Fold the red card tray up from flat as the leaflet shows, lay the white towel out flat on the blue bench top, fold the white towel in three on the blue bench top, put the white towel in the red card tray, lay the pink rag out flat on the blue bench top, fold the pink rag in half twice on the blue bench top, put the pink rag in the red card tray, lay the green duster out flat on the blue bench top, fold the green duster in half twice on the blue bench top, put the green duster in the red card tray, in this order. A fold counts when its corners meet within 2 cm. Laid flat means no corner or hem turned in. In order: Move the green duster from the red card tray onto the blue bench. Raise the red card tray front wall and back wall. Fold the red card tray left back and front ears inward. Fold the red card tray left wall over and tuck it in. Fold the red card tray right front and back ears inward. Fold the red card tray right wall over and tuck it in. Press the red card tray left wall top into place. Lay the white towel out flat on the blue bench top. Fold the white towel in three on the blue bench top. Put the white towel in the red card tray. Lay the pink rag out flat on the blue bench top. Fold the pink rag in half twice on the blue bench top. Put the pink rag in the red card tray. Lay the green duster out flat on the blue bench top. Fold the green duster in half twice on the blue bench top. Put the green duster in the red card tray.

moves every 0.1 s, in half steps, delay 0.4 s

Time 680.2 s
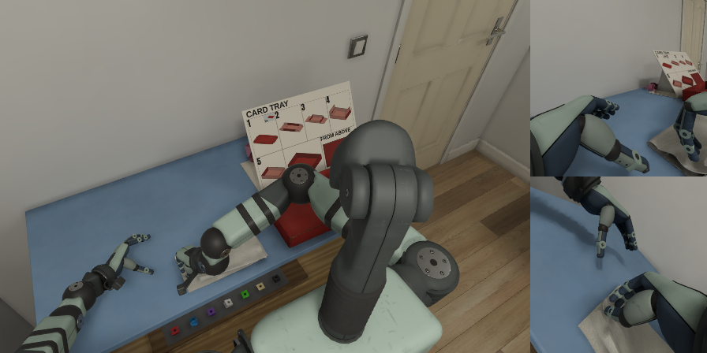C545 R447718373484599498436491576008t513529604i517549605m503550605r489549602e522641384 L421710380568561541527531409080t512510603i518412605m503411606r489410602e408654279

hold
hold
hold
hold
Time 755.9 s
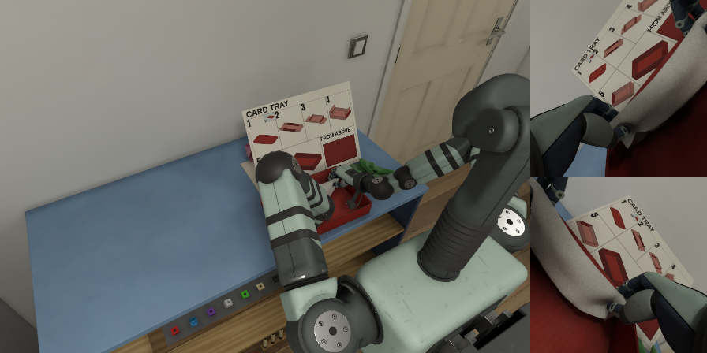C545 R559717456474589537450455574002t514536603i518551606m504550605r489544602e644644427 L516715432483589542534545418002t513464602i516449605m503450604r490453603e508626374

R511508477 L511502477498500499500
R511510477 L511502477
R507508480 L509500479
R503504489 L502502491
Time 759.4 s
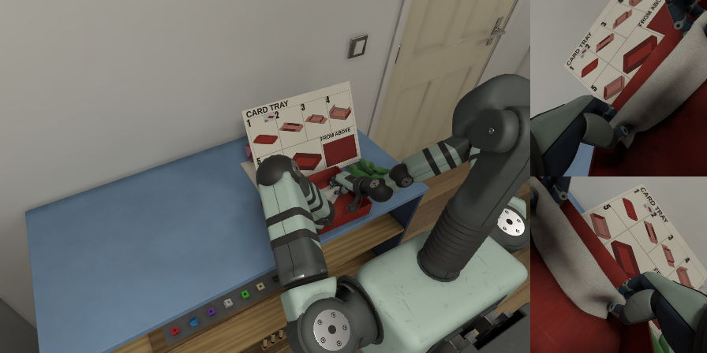C545 R561722452482595525446469579002t514536603i518551606m504550605r489544602e642641427 L517721429485592537535540415002t513464602i516449605m503450604r490453603e508628374

R496490499480500484500e472482503 L500492498493500498500
R496492501480500484500 L500492498493500498500
R496496501480500484500 L500494498496500499500
R496496501480500484500 L500498498495500497500
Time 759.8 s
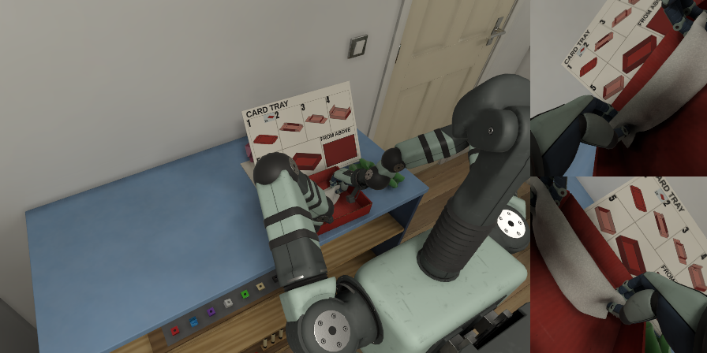C545 R561721452493599510444488582002t514535603i518551606m504550605r489544602e636635428 L517720429487593534536536414002t513464602i516449605m503450604r490453603e506625373

R496496501477500483500 L500498498495500497500
R496496501477500483500 L498496499495500497500
R498496500480500486500 L500496498495500497500
R498496499487500491500 L499498496
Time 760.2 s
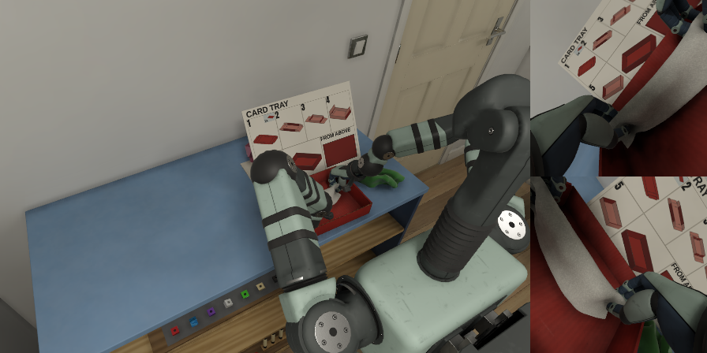C545 R561720452504600494444507582002t514535603i518551606m504549605r489544602e630632428 L518719429488595529536532412002t513464602i516449605m503450604r490453603e505623372

hold
hold
hold
hold
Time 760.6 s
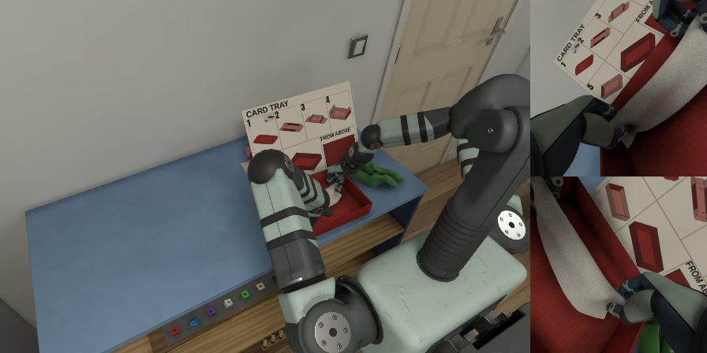C545 R560719452515596478446526580002t514535603i518550605m504549605r489544602e623630428 L517718429490596526537527411002t513464602i516449605m503450604r490453603e504622371

R503492495510500508500 L500494498493500498500
R504486491520500514500 L501486496484500496500
R504482491522500515500 L502482493484500494500
R504484491522500515500 L502484493484500494500
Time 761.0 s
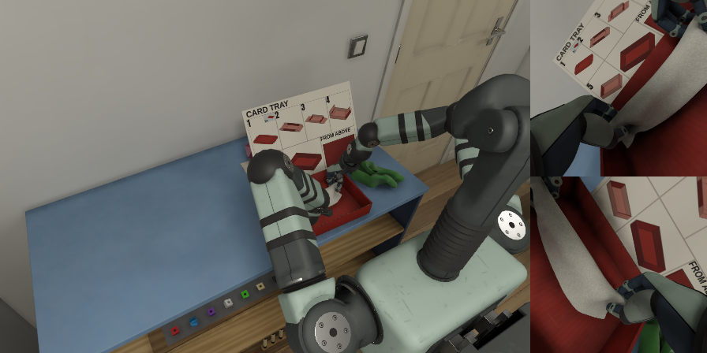C545 R560719452516596478446527579002t514535603i518550605m504549605r489544602e623630428 L517718429490596526537527411002t513464602i516449605m503450604r490453603e504622371

R505488488520500516500 L502488493483500492500
R505492486518500514500 L504490491483500492500
R507496488517500512500e529518499 L503492489482500492500
R507496488517500512500 L503494489484500494500
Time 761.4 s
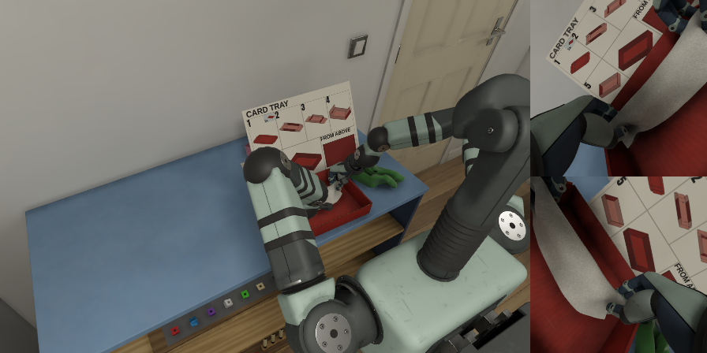C545 R561716451505600493444509582002t514535603i518550606m504549605r489544602e631629427 L518716428494599514538515409002t513464602i516449605m503450604r490453603e502618368

R504496491512500507500 L502496493491500496500
hold
hold
hold
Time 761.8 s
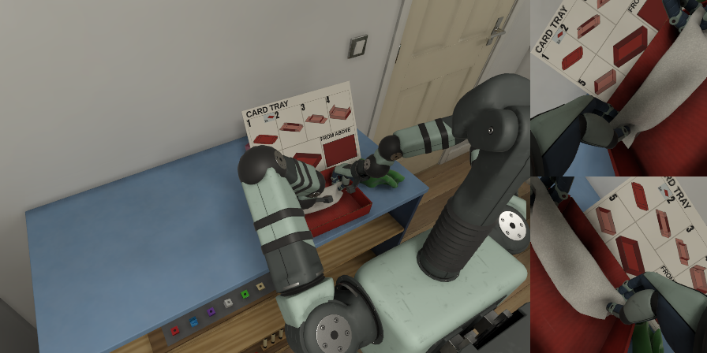C545 R562715450495600507444492582002t514535603i518550606m504550605r489544602e638632427 L519714426500600501538501408002t513464602i516449605m503450604r490453603e500615366

hold
hold
hold
hold
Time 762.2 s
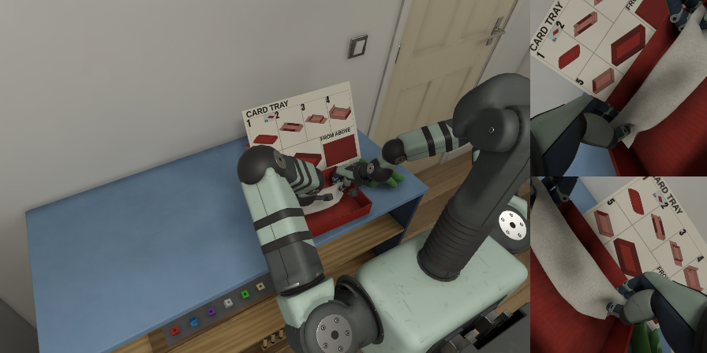C545 R562715450494599509444490582002t514535603i518550606m504550605r489544602e638633427 L519714426500600500538500407002t513464602i516449605m503450604r490453603e500615366

L500496498
hold
Rt501514494i499488496m500495498
Rt501512495i499489496m500496498 L499500496
Rt500510496i499490497 Lt501485493i501511496
Rt500504498i499494498m500498499r500502500 Lt500493497i501507498m500503499r500499499
